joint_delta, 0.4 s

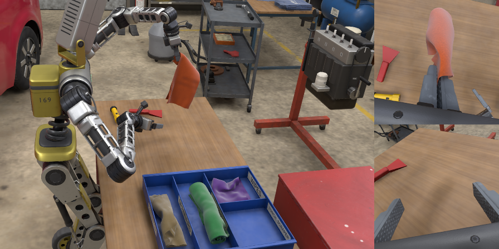R joints 38 43 -73 136 5 -51 50, 373 5 157, 62 65 -44, 72 -69 0, 100. L joints 126 28 -100 80 106 -95 50, 511 140 415, 27 5 -96, -1 -100 -5, 3. Torso joints 434. Base. Camera 67 -1705 1130, 24 84 -49, 97 -23 7

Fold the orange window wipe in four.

L516488477496511505666497 B500500500
